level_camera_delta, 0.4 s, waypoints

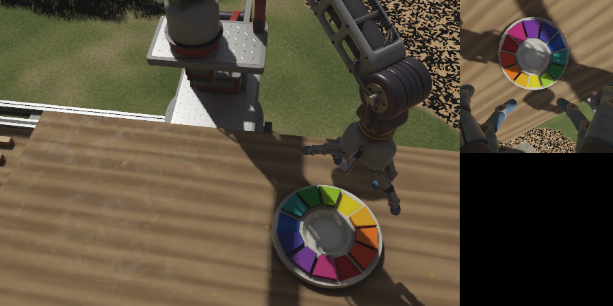R 246 686 427, 0 100 0, -75 0 66, 126, tips 18 -98 131, 18 104 128, -18 43 147, -18 -43 147. Camera 1716, 0 82 58, 100 0 0

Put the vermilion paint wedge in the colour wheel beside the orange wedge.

done
